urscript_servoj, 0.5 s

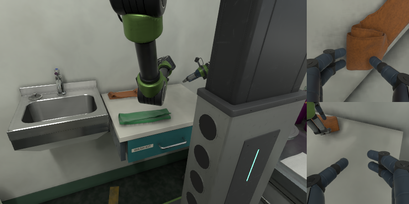R joints 28 -8 121 65 -110 44, 484 -234 949, 70 32 -64, 42 -91 0, 34, tips 0 -26 146, 12 25 147, -12 25 147. L joints -37 21 79 -56 -75 -105, 619 -26 870, 34 13 -93, 78 52 35, 40, tips 0 29 145, 12 -28 147, -12 -28 147. Torso joints 630. Base. Camera -397 396 1337, 81 -38 -46, -41 -91 4
servoj([0.4914, -0.1466, 2.1183, 1.1390, -1.9158, 0.7643]) # right
rq_move(187) # right
set_thumb([0.000, -0.026, 0.146]) # right
set_index([0.012, 0.025, 0.147]) # right
set_middle([-0.012, 0.025, 0.147]) # right
servoj([-0.6527, 0.3625, 1.3752, -0.9806, -1.3094, -1.8356]) # left
rq_move(174) # left
set_thumb([0.000, 0.029, 0.145]) # left
set_index([0.012, -0.028, 0.147]) # left
set_middle([-0.012, -0.028, 0.147]) # left
set_torso([0.630])
set_base([0.000, 0.000, 0.0000])

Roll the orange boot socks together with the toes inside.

servoj([0.4905, -0.1453, 2.1165, 1.1387, -1.9152, 0.7646]) # right
set_index([0.012, 0.024, 0.147]) # right
servoj([-0.6783, 0.3537, 1.2545, -1.1314, -1.2366, -1.6832]) # left
rq_move(197) # left
set_thumb([0.000, 0.023, 0.146]) # left
set_index([0.012, -0.021, 0.147]) # left
set_middle([-0.012, -0.022, 0.147]) # left
